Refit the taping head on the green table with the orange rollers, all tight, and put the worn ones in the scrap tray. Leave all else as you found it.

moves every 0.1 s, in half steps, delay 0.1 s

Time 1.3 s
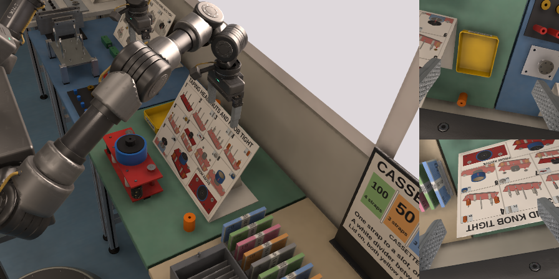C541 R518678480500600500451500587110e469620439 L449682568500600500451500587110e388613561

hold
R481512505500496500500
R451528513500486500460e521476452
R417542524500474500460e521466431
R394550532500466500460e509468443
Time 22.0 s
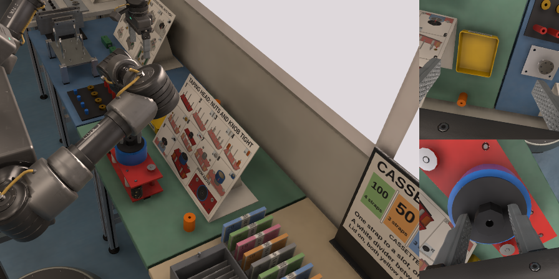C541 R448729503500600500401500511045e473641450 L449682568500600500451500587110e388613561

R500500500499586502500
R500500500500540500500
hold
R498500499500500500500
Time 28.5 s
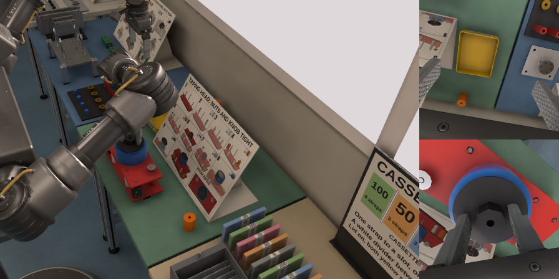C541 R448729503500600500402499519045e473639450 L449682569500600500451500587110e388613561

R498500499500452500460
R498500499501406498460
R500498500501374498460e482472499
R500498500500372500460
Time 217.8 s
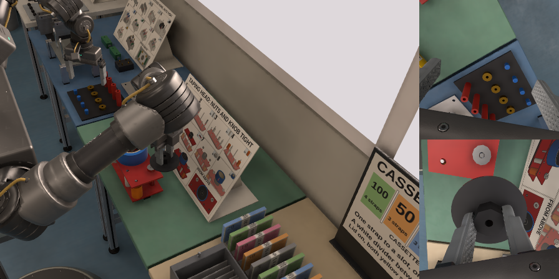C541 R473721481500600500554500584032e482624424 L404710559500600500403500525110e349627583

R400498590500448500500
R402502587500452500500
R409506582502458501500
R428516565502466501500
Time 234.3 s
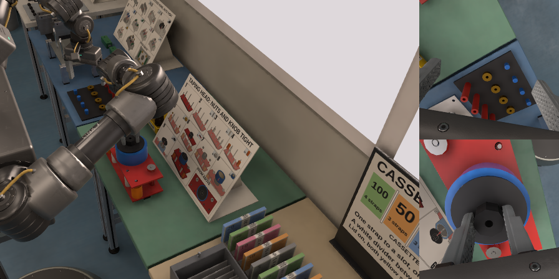C541 R447730504500600500401500487033e473641451 L404710559500600500403500525110e349627583

R501500498500588500512
R501500498500536500500e500500500
R498500499500462500500
R498498499500404500500
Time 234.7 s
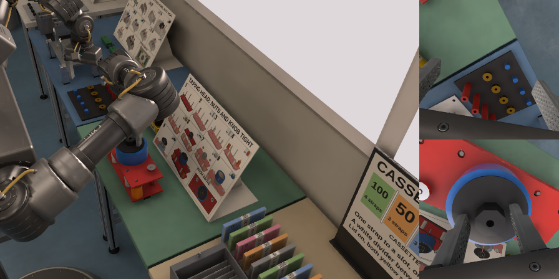C541 R448730504500600500406500534045e473641451 L404710559500600500403500525110e349627583

R498500499500372500500
R500500500500364500500e481468501
R500500500498366499500
R500498500500364500500
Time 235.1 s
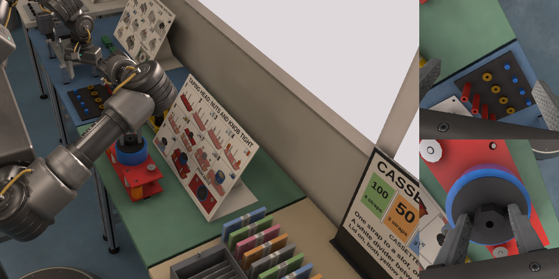C541 R448730504500600500411500455045e470636451 L404710559500600500403500525110e349627583

R500498500500364500500
R500498500500364500500e478468499
R501500498500364500500
R501500498500364500500
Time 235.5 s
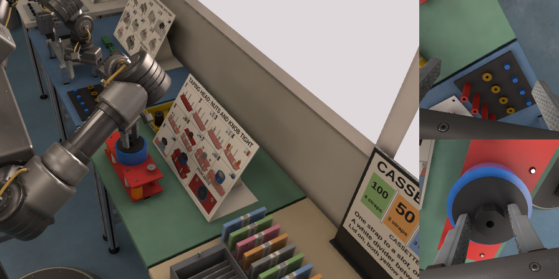C541 R448730504500600500491500400045e466630451 L404710559500600500403500525110e349627583

R500500500500366500500e474472501
R500498500500366500500
R500500500500366500500e484484500
R500500500500364500500e494494499
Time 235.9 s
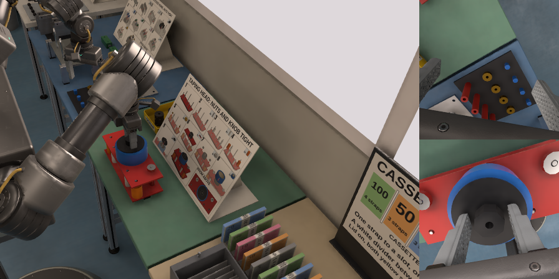C541 R448730504500600500572500430045e461626451 L404710559500600500403500525110e349627583

R501500498500364500500e500500500
R501500498500366500500e501500498
R500500500500366500500e498498499
R500500500500364500500e500502500
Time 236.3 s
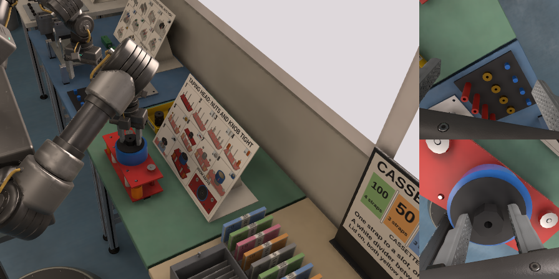C541 R448730503500600500600500501045e461626451 L404710559500600500403500525110e349627583

R500498500500364500500e503502499
R500500500500364500500e503502499
R500500500500364500500e503502499
R500500500500364500500e497498501
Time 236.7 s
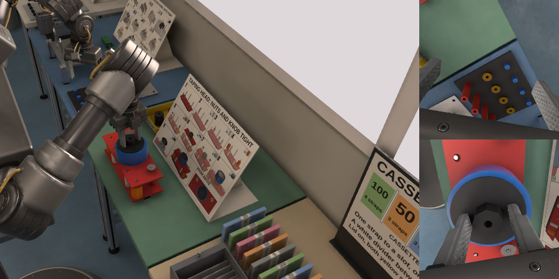C541 R448730504500600500552500586045e461626451 L404710559500600500403500525110e349627583

R500498500500366500500e502500501
R500498500498364499500
R500500500500366500500
R501500498500372500500
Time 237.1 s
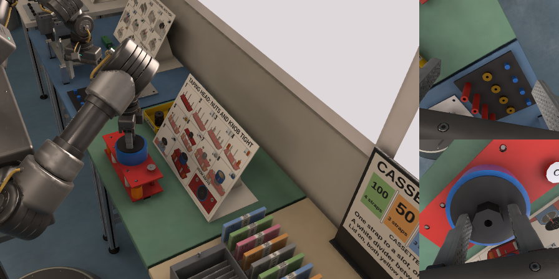C541 R448730504501600500476500597045e460624451 L404710559500600500403500525110e349627583

R499500497499416502500
R499500497498460499500
R500500500
R500500500500500500500
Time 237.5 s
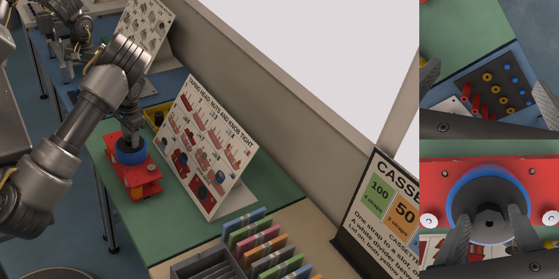C541 R448730504500600500433500574045e457622452 L404710559500600500403500525110e349627583

hold
R500500500500528500460
R501500498500574500460
R500500500500614500460
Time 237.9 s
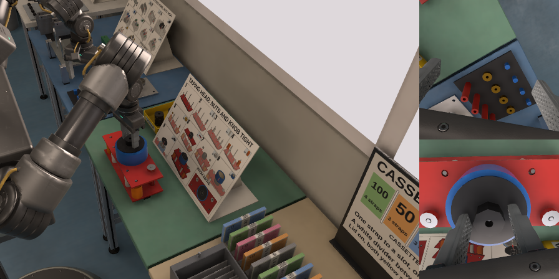C541 R448730504500600500449500586041e459624452 L404710559500600500403500525110e349627583

R500500500500632500460
R501500498500636500500
R500500500500634500500
R500500500500636500500
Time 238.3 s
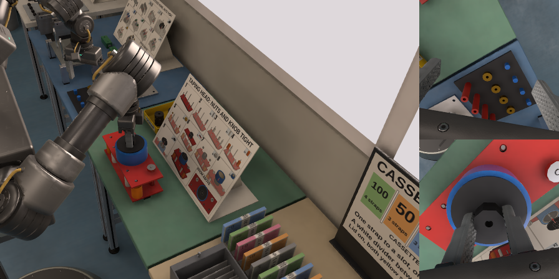C541 R448730504500600500523500597033e465629451 L404710559500600500403500525110e349627583

R500500500500634500500
R502500501500636500500
R502500501501634498500
R502500501501636498500e516526500
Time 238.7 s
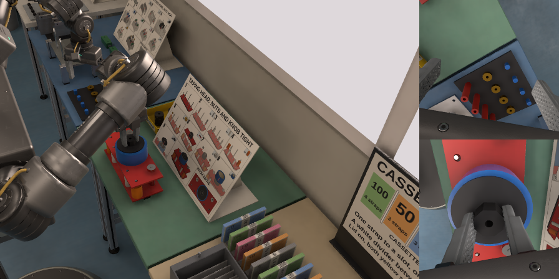C541 R448730503500600500594500533033e469635451 L404710559500600500403500525110e349627583

R502500501501634498500
R502500501501636498500
R502500501501634498500
R502500501501634498500e503508502
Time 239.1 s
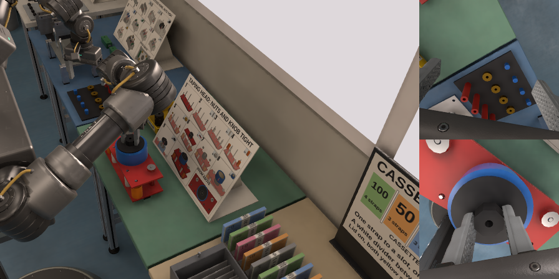C541 R447730503500600500590500457033e473641451 L404710559500600500403500525110e349627583

R502500501501636498500e499502502
R502500501501634498500e497496501
R503500499500634500500e500500500
R504500500500634500500e497496501
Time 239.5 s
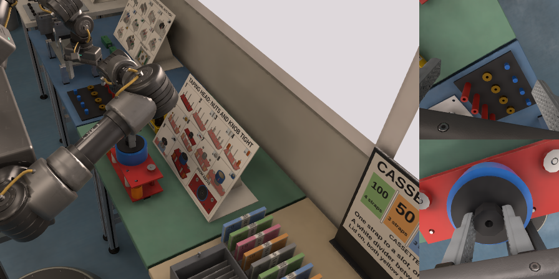C541 R447730504500600500523500403033e473641451 L404710559500600500403500525110e349627583

R504500500500634500500e497496501
R504500500500634500500e497498501
R504500500500634500500e499500502
R503500499500636500500e502504501
